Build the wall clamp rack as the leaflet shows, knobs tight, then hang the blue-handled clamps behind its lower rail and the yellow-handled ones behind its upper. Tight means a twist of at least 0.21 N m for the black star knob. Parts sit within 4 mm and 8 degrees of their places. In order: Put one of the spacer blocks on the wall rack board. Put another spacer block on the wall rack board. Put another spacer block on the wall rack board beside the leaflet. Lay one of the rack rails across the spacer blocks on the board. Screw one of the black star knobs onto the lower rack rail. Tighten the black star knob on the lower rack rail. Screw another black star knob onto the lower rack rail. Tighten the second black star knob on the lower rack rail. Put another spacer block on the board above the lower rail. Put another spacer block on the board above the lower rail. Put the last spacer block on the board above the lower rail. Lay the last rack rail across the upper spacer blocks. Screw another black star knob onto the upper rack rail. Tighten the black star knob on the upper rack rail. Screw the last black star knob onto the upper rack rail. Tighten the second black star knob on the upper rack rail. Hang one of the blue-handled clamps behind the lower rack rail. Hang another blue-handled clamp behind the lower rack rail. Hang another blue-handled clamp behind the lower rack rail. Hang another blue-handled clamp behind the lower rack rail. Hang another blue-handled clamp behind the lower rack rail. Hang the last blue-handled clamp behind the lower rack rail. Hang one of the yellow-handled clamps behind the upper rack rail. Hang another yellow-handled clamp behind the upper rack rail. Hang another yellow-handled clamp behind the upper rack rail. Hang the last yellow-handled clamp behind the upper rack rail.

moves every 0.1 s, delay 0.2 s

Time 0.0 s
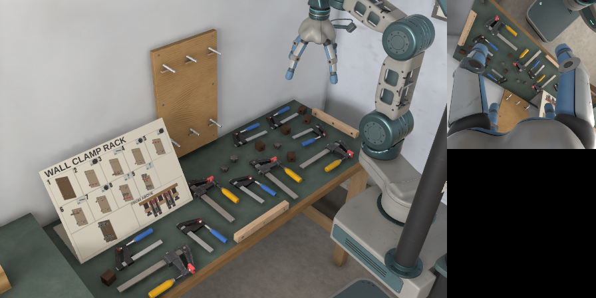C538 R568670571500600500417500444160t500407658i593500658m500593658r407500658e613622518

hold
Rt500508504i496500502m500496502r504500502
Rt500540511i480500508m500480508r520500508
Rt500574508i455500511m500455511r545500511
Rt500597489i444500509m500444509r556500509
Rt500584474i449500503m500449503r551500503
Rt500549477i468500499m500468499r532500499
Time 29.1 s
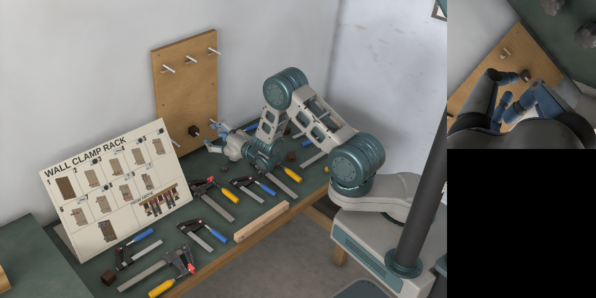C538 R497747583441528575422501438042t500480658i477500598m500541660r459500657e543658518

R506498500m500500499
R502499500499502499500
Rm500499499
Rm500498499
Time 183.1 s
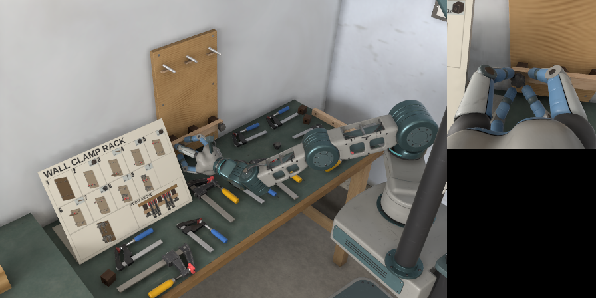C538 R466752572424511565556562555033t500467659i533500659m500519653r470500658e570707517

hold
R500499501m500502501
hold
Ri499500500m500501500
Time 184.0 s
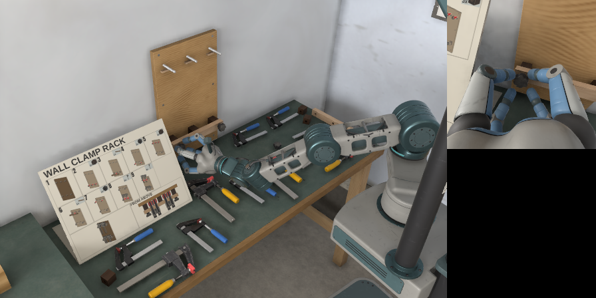C538 R465751572423511563557555561037t500471657i528500657m500527656r472500657e570705518

R500499500t500499501i502500501m500503501r498500501
hold
Rm500503502
R500500500503499498500
R500500500510498492500
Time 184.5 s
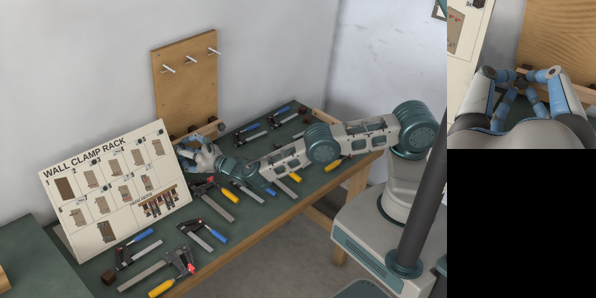C538 R465750571423511563558554562036t500472658i527500657m500527657r473500657e570705517

R500500500520498485500
R500500499530497477500
R500500500538496471500
R500500501541495468500
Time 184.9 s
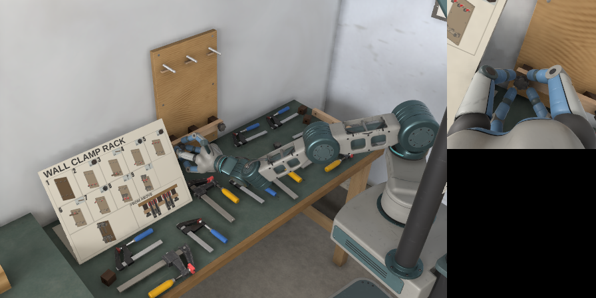C538 R465750571423511563563530572037t500472658i528500657m500528658r472500657e568703517

R500500500541495468500
R500500500541495468500
R500500500541495469500
R500500500541495469500
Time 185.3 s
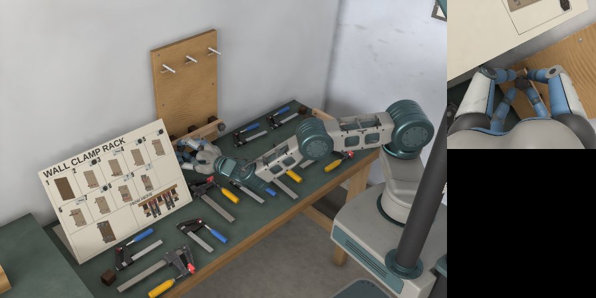C538 R465750571423509563553456572037t500472658i528500657m500528658r472500657e562698517

R500500500541495468500
R500499500542495468500
R500500500542495469500
R500500500541496469500e489495499
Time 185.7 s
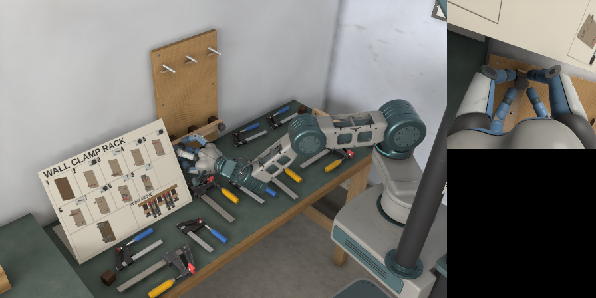C538 R465750571422508562508403523037t500472658i528500657m500528658r472500657e556694516

R500500500541496469500
R500500500541495469500
R500500500541495468500
R500500500541495468500
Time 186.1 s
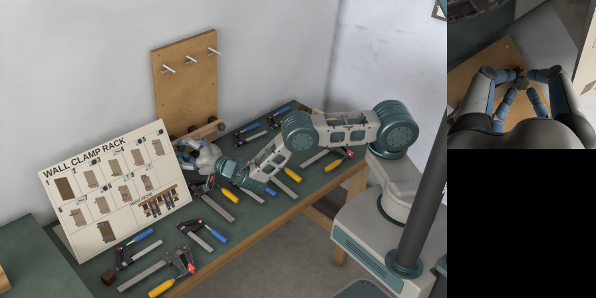C538 R465750571421507561469410470037t500472658i528500657m500528658r472500657e551692516

R500499500541495469500
R500500500541495469500
R500500500542496469500
R500500500542496469500
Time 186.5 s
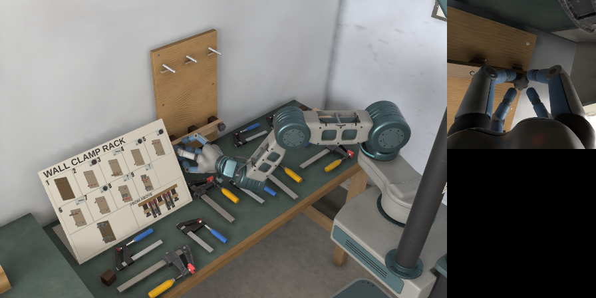C538 R465750571420508559442465427037t500472658i528500657m500528658r472500657e545688516

R500500500541495468500
R500500501541495468500
R500499500541495469500
R500500500541495469500
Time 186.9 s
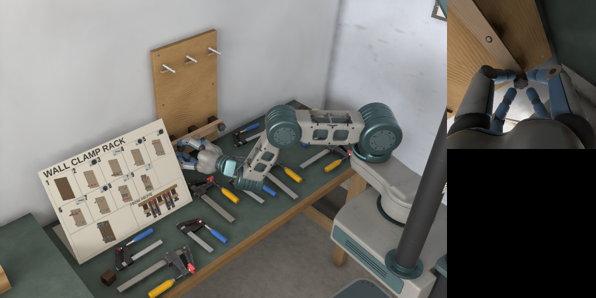C538 R465750571420510559449541424037t500472658i528500657m500528658r472500657e539686515

R500500500542495469500
R500500500542496469500
R500500500539496470500
R500499500531496476500
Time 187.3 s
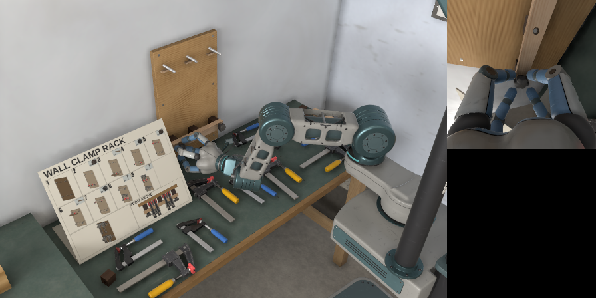C538 R465750571421511560487593465037t500472658i528500657m500528658r472500657e534685514

R500499501521497484500
R500500500511499492500
hold
hold
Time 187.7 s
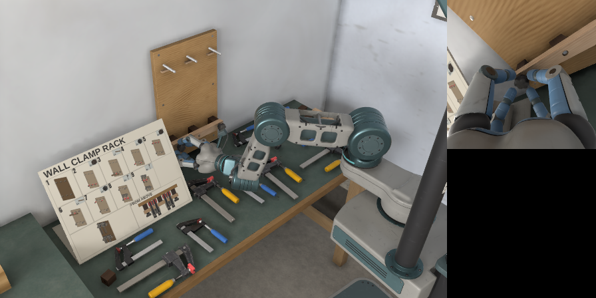C538 R465750571421512561518598505037t500472658i528500657m500528658r472500657e532684513

R499500500500504501500t500503500i498500500m500497500r502500500
R498501501501507502500t500506500i495500500m500495500r504500500
R498500500501506501500m500494500r504500500
Rt500506500i495500500m500494500r504500500
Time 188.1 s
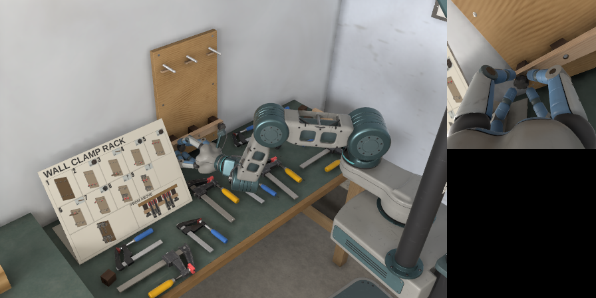C538 R465750571424510565518598506033t500474658i526500657m500526658r474500657e531686511

Rt500500499i495500500m500494500r504500500
Rt500503499i497500499m500496498r503500499
Rt500508497i491500496m500489495r509500496
Rt500513495i484500492m500483491r516500492
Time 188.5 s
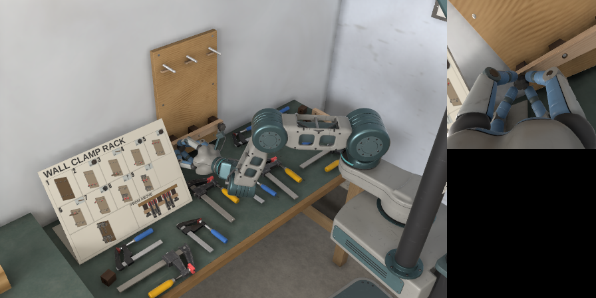C538 R465750571426510567519598506028t500476658i523500658m500523659r476500658e530687510

R500500501t500513494i482500491m500481490r518500491
R500500501
hold
Ri484500492r516500492
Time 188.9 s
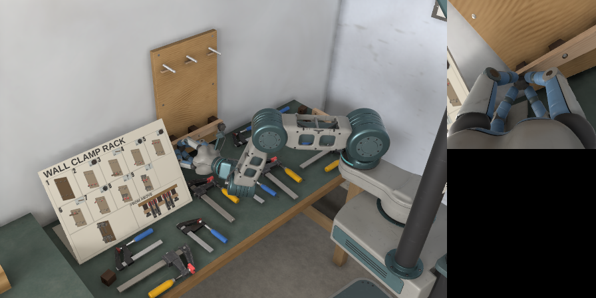C538 R464750572426510567519598506024t500479657i522500657m500522657r478500657e530687510

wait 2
R500500501496500504500
R499499500489501510500
R499499500480502517500
R499499500471503525500
R499499501466503530500
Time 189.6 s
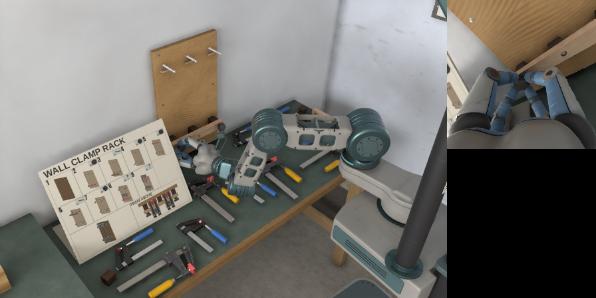C538 R464750572426510566509599495024t500479657i522500657m500522657r478500657e531687510

R499499500465503531500
R500499500465504531500
R499499500465504531500
R499499500465503531500
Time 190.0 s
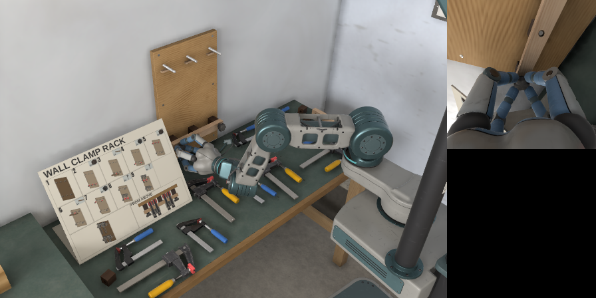C538 R464750572425509565466580450024t500479657i522500657m500522658r478500656e534688511

R500499500465503531500
R499499500464503531500i482500491r513500494
R499499500464503531500
R499499500464503531500m500480490
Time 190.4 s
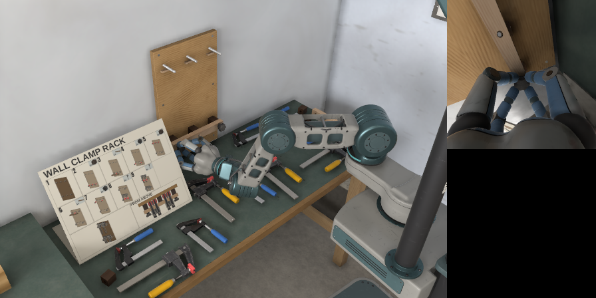C538 R464750572425507566437523426024t500479657i522500657m500522658r479500655e538690512

R499499499465503530500
R499499499465503530500
R499499500465503531500i481501490r511501496
R499499500464502531500
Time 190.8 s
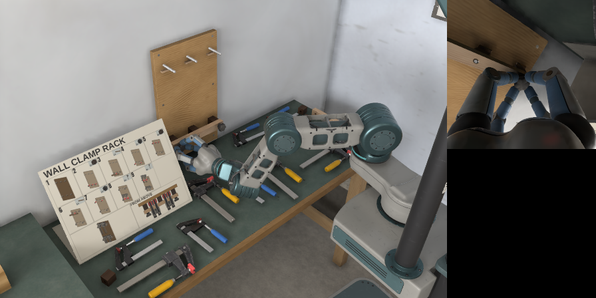C538 R464750572425506566438456435024t500479657i523500658m500522657r480500655e542692512

R499499499464502531500
R499499500465503531500
R499499500465503531500m501483491
R500499500465503531500
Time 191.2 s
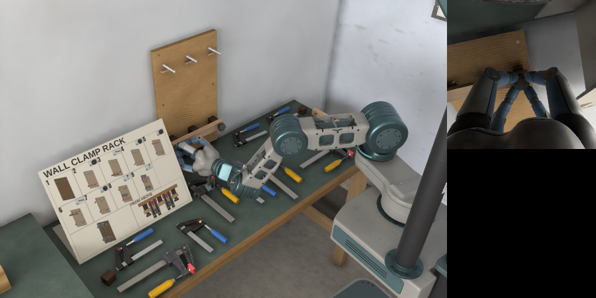C538 R464750572426505567470408474024t500478657i523500658m500521657r480500655e546695513

R499499500465502531500m501483492
R499499500464502531500m501484492
R500499500464502531500m501484493
R499499500465503530500m501484493
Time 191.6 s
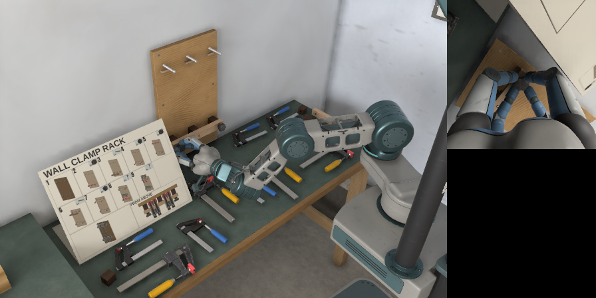C538 R464750572427505568516404524023t500478658i522500657m500520656r479500656e551698513

R499499500465503530500m501485493
R499499500465502531500i483500491m501485493
R500499500465502531500m501485493r513500494
R499499500465503531500m501485493
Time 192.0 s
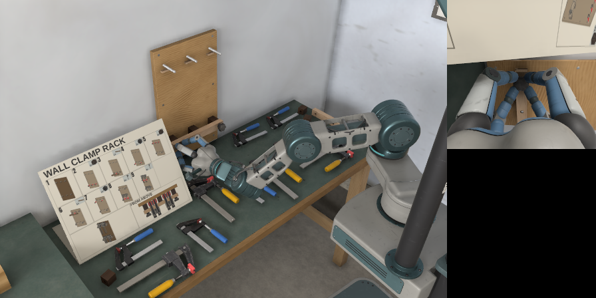C538 R464750572428507569555445563023t500478658i521500657m500520656r478500656e557700514

R499499500465503531500m501485493
R499499500469502528500t500513494m501485493r514499494
R499499500476501522500m501484493r514499494
R499499500485501514500
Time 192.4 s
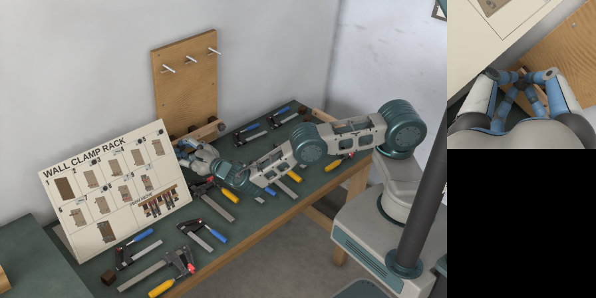C538 R464750572428509569569510571024t500478658i520500656m500520656r478500657e561703515

R499499500493500506500m501484493r515499493
Ri485499493m501484493r515499493
hold
hold
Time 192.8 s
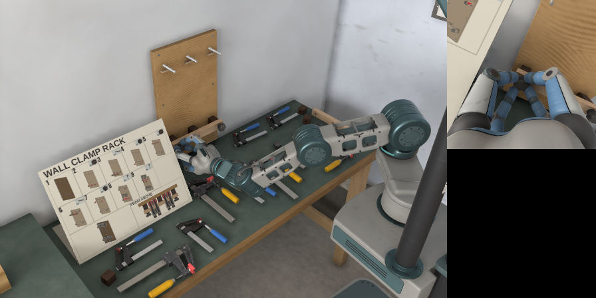C538 R464750572428509568567536565024t500478657i520500656m500521656r477500657e563704515

R501499500500495498500t500506497i492499497m500492497r508499497
R502499499499492498500t500499500i499500500m500499500r499500500
R501499499500494499500t500498500i502500500m500502500r498500500
Rt500496500i504500500m500504500r496500500
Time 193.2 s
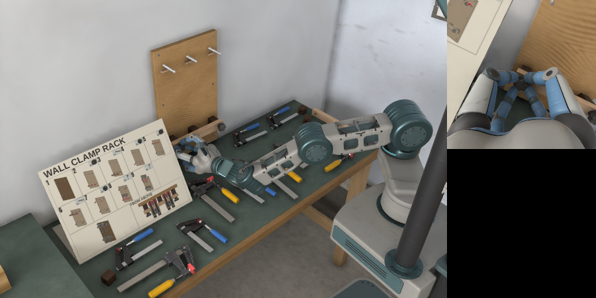C538 R464750572424511565564535569025t500477658i521500656m500521657r476500658e565701517

R500500499500499499500r498500499
hold
Ri501500500r500500499
hold
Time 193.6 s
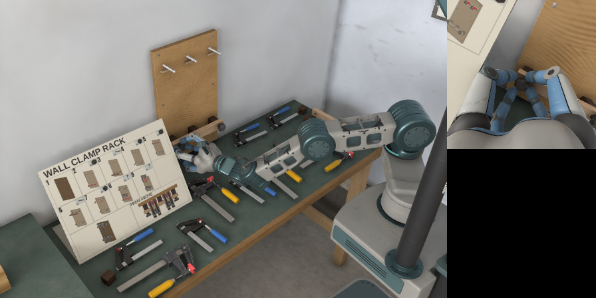C538 R464749571423511563562535570033t500474658i524500656m500526657r473500657e566700517

hold
R501501501
Rt500499500r500500501
Ri502500501m500501501r499500501
R501500500
Ri502500501
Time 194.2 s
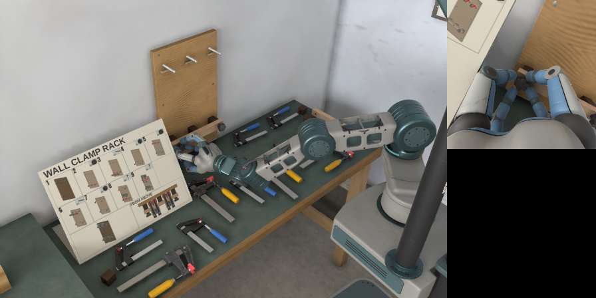C538 R465750571423511563562535570035t500473658i526500657m500526657r473500657e566700517

Rm500501500
R500500500505499497500i501500500
R500500500513498491500i501500500
R500500500523497482500
R499500500533496474500
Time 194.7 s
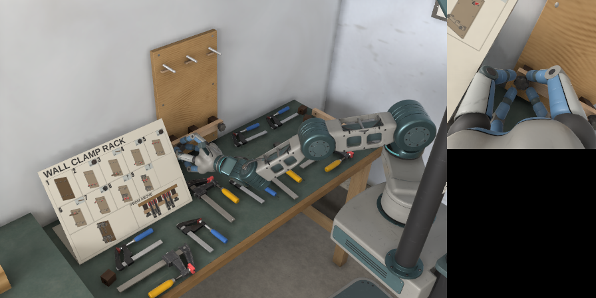C538 R465750571423510563563525574036t500473658i527500657m500527658r473500657e565700517

R499499500539496470500
R500500500540495469500
R500500500540495469500
R500500500541495469500
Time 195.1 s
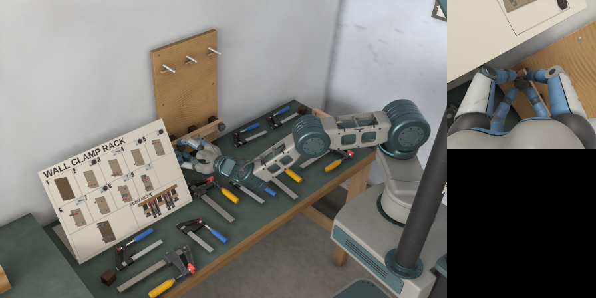C538 R465750571423510563554458573036t500473658i527500657m500527658r473500657e560696517

R500500500541495469500
R500500500541495469500
R500500500541495469500
R500500500541496469500
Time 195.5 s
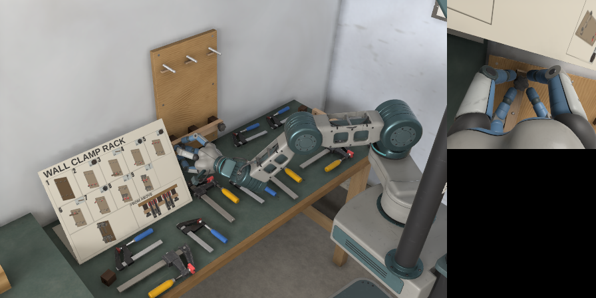C538 R465750571422508562517407533036t500473658i527500657m500527658r473500657e554693516

R500500500541496469500
R500500500541495469500
R500499501540495469500
R500499501540496469500
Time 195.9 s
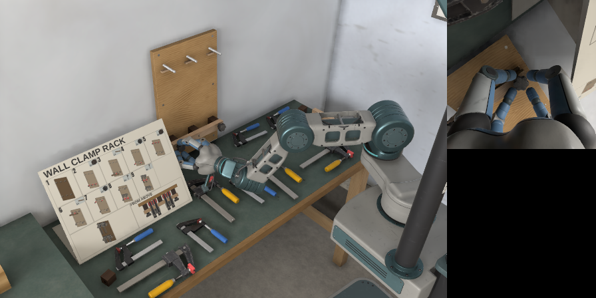C538 R465750571421507561471408473036t500473658i527500657m500527658r473500657e548691516

R500500500541496469500
R500500500541495469500
R500500500541495469500
R500500500541495469500e491495499
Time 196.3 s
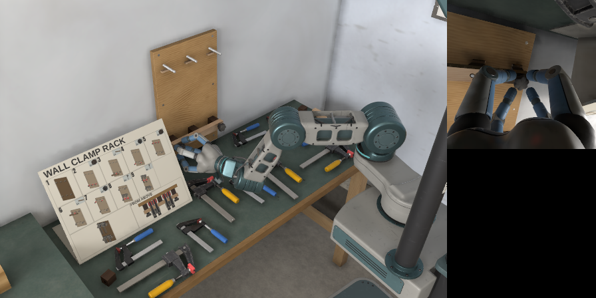C538 R465750571420508560442460429036t500473658i527500657m500527658r473500657e542688515

R500500500541495469500e492495498
R500499500541496469500
R500500500541496469500
R499500500541495469500
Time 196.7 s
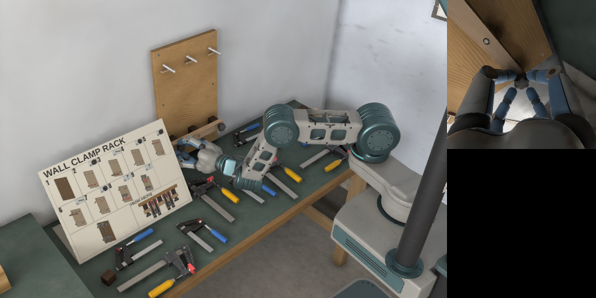C538 R465750571420509559447535423036t500473658i527500657m500527658r473500657e538686515

R500500500540495469500
R500500500541496469500
R500500500541495469500
R500500500541495469500
